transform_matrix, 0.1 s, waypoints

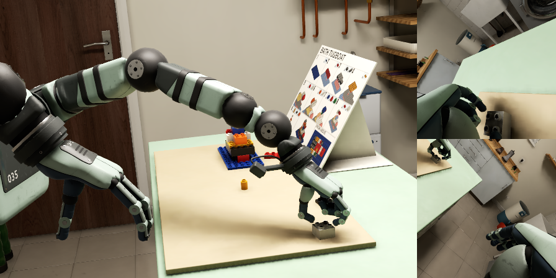R 464 -372 213, 0 0 -100, 98 21 0, 81, tips 13 -10 103, 18 89 104, 3 89 105, -11 90 102. L 704 44 34, 0 0 -100, -96 28 0, 20, tips 14 -16 91, 14 -63 92, 5 -36 62, -8 -34 56. Base. Camera 748 -957 490, -23 94 -27, 97 22 -8
right matrix: -0.208 0.978 -0.002 0.464 0.978 0.208 0.002 -0.372 0.003 -0.002 -1.000 0.213; gripper: 0.081; thumb: 0.013 -0.010 0.103; index: 0.018 0.089 0.104; middle: 0.003 0.089 0.105; ring: -0.011 0.090 0.102
left matrix: -0.283 -0.959 0.003 0.704 -0.959 0.283 0.000 0.044 -0.001 -0.003 -1.000 0.034; gripper: 0.020; thumb: 0.014 -0.016 0.091; index: 0.014 -0.063 0.092; middle: 0.005 -0.036 0.062; ring: -0.008 -0.034 0.056
base: 0.000 0.000 0.000

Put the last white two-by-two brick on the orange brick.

right matrix: -0.203 0.979 0.001 0.463 0.979 0.203 0.004 -0.371 0.004 0.002 -1.000 0.213
left matrix: -0.286 -0.958 0.003 0.705 -0.958 0.286 0.000 0.045 -0.001 -0.002 -1.000 0.034; gripper: 0.022; thumb: 0.013 -0.015 0.091; middle: 0.005 -0.036 0.063
